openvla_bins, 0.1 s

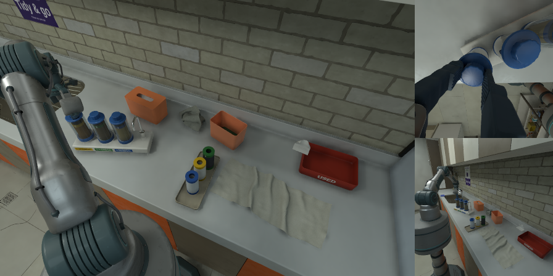R -597 -104 987, -1 65 76, 74 51 -44, 40. Base. Camera 901, 1 -65 -76

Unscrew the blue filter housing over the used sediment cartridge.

129 127 128 128 119 117 88 128 128 128
